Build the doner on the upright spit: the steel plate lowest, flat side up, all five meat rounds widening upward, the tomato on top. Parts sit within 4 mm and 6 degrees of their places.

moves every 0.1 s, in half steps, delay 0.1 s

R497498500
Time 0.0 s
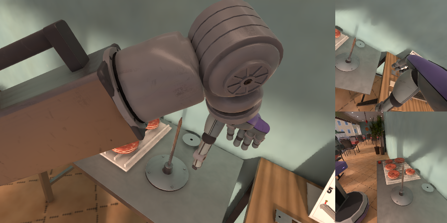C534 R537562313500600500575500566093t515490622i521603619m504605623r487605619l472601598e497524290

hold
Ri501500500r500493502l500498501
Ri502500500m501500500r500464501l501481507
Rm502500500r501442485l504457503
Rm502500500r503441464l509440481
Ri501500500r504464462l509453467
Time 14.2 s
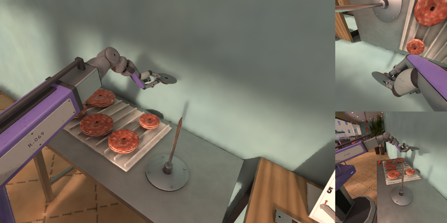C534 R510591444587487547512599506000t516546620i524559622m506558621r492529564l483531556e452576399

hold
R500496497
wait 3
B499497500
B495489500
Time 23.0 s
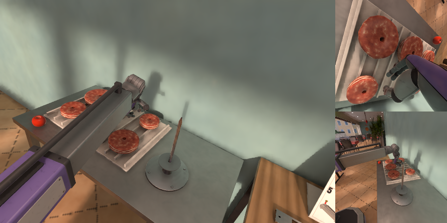C534 R491644447540564565426565483022t515529622i524566623m506566623r491532578l482532570e485594399

B539481500
B531485500
B516492500
hold
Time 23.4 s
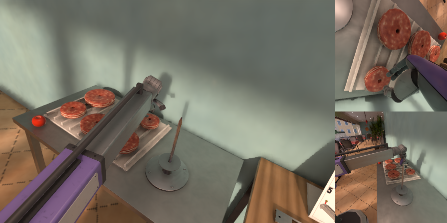C534 R508645452540564565425564483022t515529622i524566623m506566623r491532578l482532570e498594403

hold
hold
hold
hold
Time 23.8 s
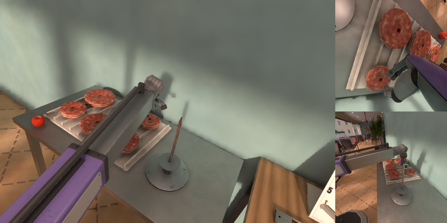C534 R507644452540564565425564483022t515529622i524566623m506566623r491532578l482532570e498594403

hold
R496536498t500498500i500501500m500501500
R493568498t500495500i500505500m500505500
R493566498t500492500i500508500m500508500
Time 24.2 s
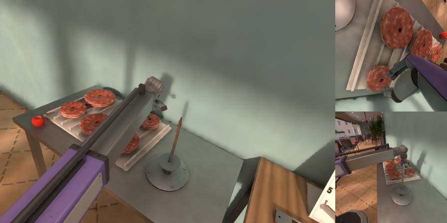C534 R507650452540564565425564483026t515527622i524568623m506568623r491532578l482532570e498600403

Rt500491500i500509500m500509500
R499504496
hold
hold
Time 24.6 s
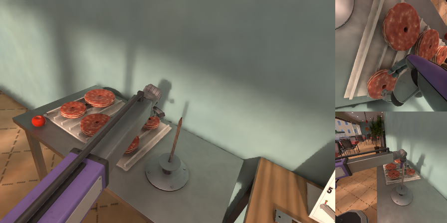C534 R506655452540564565425564483043t515519622i524577623m506577623r491532578l482532570e497603402

Rt499487500i497503500m498513500
hold
Rm498511500
hold
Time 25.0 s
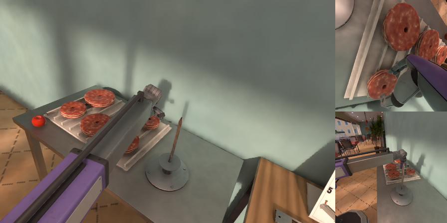C534 R506655452540564565425564483062t514507622i521579623m504589623r491532578l482532570e497603402

hold
Rm500501500
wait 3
R500526503506500495500
R499554508512500493500
R498578507512498493500
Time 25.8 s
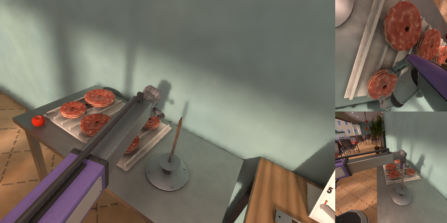C534 R506657452541562567426566484064t514506622i521579623m504591623r491532578l482532570e497604402

R500574503
R504556502513500490500
R506534505524500485500
R506514505533500481500
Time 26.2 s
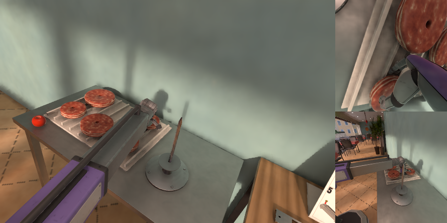C534 R507670454544552573431572491063t514506622i521579623m504590623r491532578l482532570e495620399

R506504505534500479500i500501500
R510502513536500478500i501504500m501504500
R513502518535500477500i502506500m501505500
R512500513525500484500i502507500m502507500
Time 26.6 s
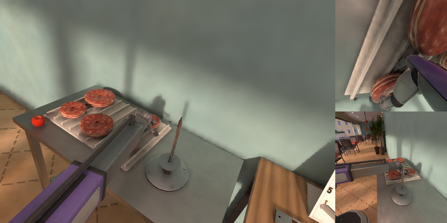C534 R509670457550529582441580508063t514506622i521579623m504590623r491532578l482532570e491628392

Ri502507500m502508499
Ri501506500m502507499
Ri500504500m502505499
Ri499502499m502503499
Ri498502499m502502499
